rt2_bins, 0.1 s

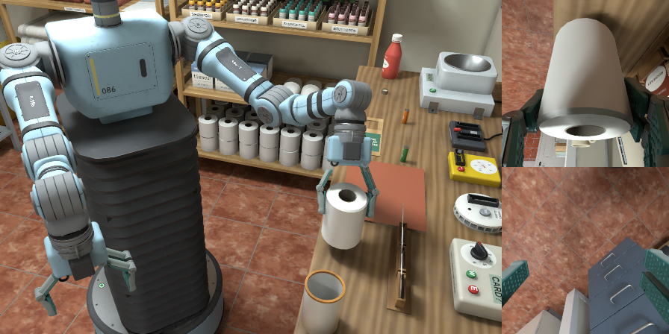R 553 -212 66, 0 0 -100, 0 100 0, 120. L 613 292 110, 48 -31 -82, 55 84 0, 82. Camera 1110 -200 705, -71 39 -59, 47 88 1

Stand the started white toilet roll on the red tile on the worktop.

0 128 128 128 128 128 128 0 124 138 128 128 128 128 85
